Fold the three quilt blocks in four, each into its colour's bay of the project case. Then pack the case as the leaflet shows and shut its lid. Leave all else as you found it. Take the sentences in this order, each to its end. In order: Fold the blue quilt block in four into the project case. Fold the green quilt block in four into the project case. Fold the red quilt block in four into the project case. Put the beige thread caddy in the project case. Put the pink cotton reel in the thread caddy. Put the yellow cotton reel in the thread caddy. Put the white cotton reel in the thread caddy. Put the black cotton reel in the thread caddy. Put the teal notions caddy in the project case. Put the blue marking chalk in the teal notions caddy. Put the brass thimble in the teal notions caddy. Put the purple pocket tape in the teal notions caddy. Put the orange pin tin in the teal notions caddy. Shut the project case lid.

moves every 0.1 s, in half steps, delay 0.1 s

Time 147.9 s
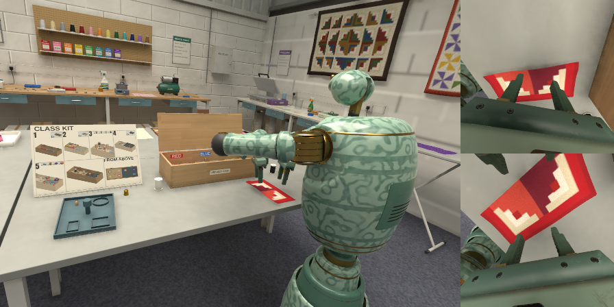C518 R579630548494600499482500598055e643563587 L550631545514599504481499598055e501570485

R495516518502468501500 L515514484499468497500
R493514517502466501500e507526497 L515516484501466496500
R490516515500468500500 L517516485501468496500
R491514513500474500500 L515512488499474497500
R493510510501482503500 L511510491501482498500
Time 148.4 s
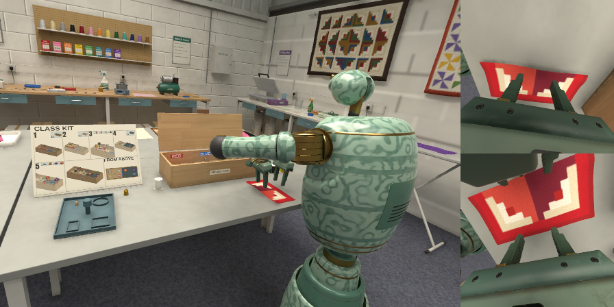C518 R577635553494600497453500588055e645570587 L554635541515599508453500588055e500572482

R497504505501490503500 L506504494501490498500
hold
hold
hold
R500508500501500498500 L500508500
R498516499 L500516500499500502500
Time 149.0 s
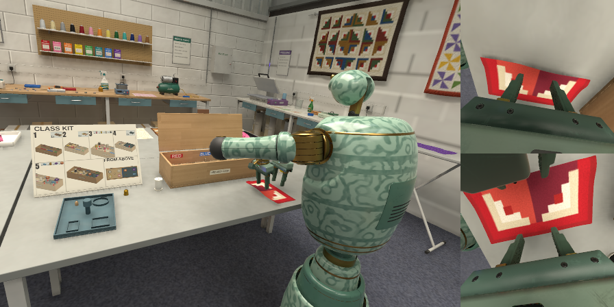C518 R576636554493600497448499585055e645571586 L555636540515598509447500585055e500573481

R498520499499500497500 L501518498
R498520499499500497500 L500516500
R499520497 L500518500
R499518497501500498500 L500518500
R500510500 L501510498
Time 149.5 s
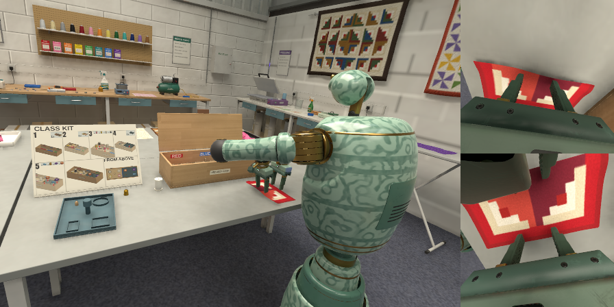C518 R576641553495600497448500585055e644574585 L555641541514599509447500585055e501576481

hold
hold
hold
R500500500 L500500500
R500504500 L500504500
R500506500 L502506501
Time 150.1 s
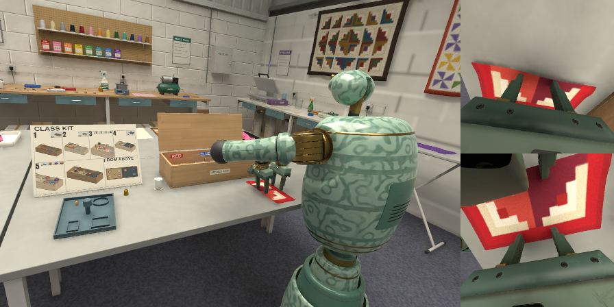C518 R576642554496600497448500585055e643575585 L555642540514599509447500585055e501577481

R501506498 L501506498
R501504498 L501506498
R499506497 L498506499
R498506499 L500506500
R500506500 L500506500
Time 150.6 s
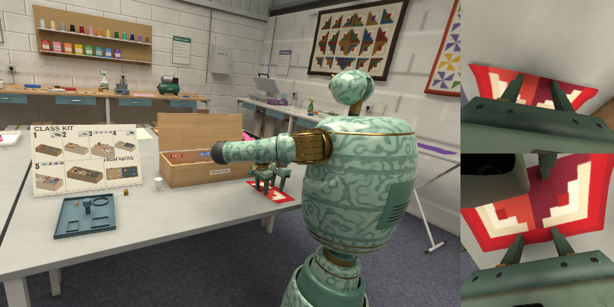C518 R576644554496600497448500585055e643576584 L555644541514599509447500585055e501578481

R500500500 L500498500
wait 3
R501500498
hold
L501500498
R501502498 L501502498
R500504500 L500504500
L502506501
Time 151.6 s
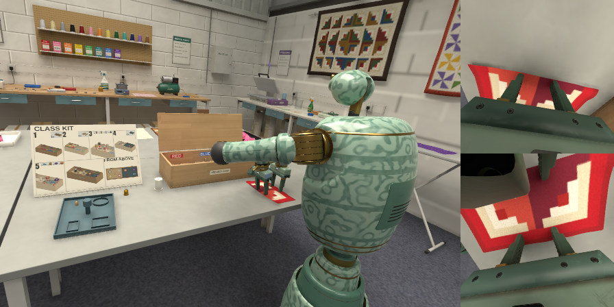C518 R576644554496600497448500585055e643576584 L555644541514599509447500585055e501578481

R501506498
hold
L501506498500500500493
hold
L500506500
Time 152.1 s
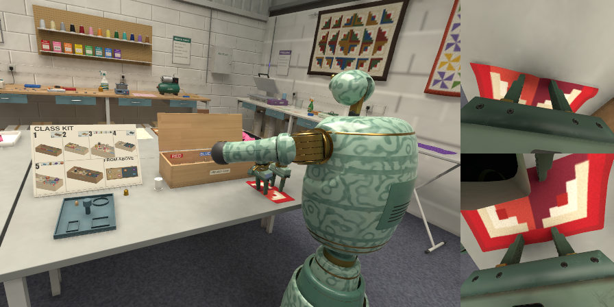C518 R576644554496600497448500585055e643576584 L556644541514599509447500585049e501578481

R501504498
R501504498500500500493 L500506500500500500494
hold
R500506500 L500504500
hold
R500506500500500500494 L500506500500500500495
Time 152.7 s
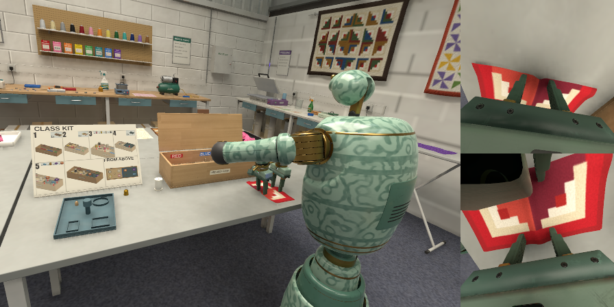C518 R576644553496600497448500585049e643576584 L556644541514599509447500585043e501578481

hold
R500504500
hold
R500506500500500500495 L500506500500500500493
hold
hold
